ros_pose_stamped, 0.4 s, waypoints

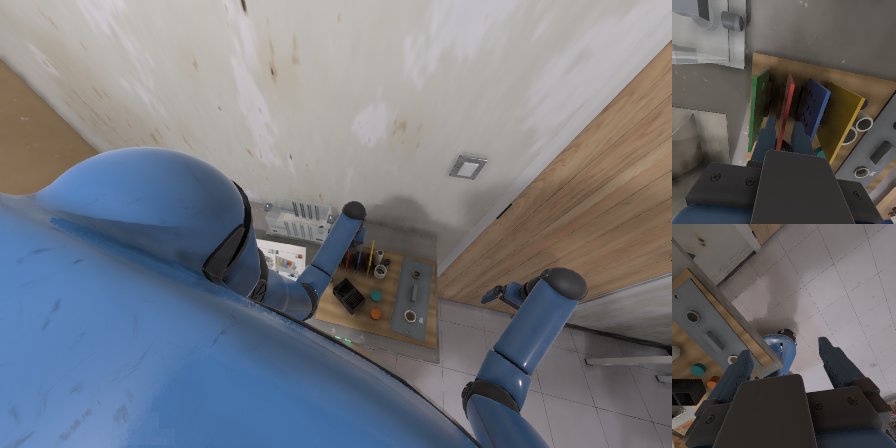R 547 -251 216, 0 0 -100, 0 -100 0, 94. L 475 273 139, 0 0 -100, 42 -91 0, 25. Base. Head 38 55. Camera 87 44 936, 45 35 -82, 62 -79 0
right_pose: {position: {x: 0.5470, y: -0.2511, z: 0.2160}, orientation: {x: 1.000, y: 0.000, z: 0.000, w: 0.000}}
right_gripper: {position: 0.0940}
left_pose: {position: {x: 0.4747, y: 0.2735, z: 0.1388}, orientation: {x: -0.977, y: -0.215, z: 0.001, w: 0.002}}
left_gripper: {position: 0.0246}
base: {forward: 0.0000, left: 0.0000, turn_left: 0.000}
head: {pan: 0.663, tilt: 0.960}

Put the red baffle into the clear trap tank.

right_pose: {position: {x: 0.5470, y: -0.2511, z: 0.2159}, orientation: {x: 1.000, y: 0.000, z: 0.000, w: 0.000}}
left_pose: {position: {x: 0.4750, y: 0.2729, z: 0.1095}, orientation: {x: -0.977, y: -0.215, z: 0.001, w: 0.002}}
base: {forward: 0.0000, left: 0.0000, turn_left: -0.001}
